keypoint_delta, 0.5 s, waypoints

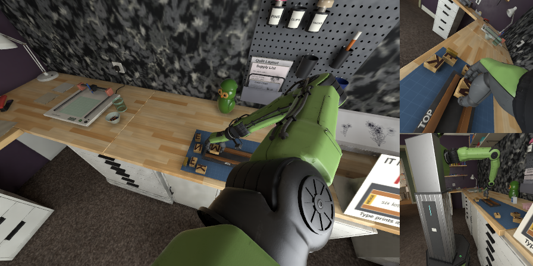R 82 662 441, 0 100 0, -96 0 28, 45, tips 15 17 124, 24 77 125, 7 77 125, -10 43 56. Base. Head -48 50. Camera 1466, 0 77 64, 100 0 0

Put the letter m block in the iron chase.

R498509502486500503515500494t501515498i498493499m500492498r500500500 B500500500
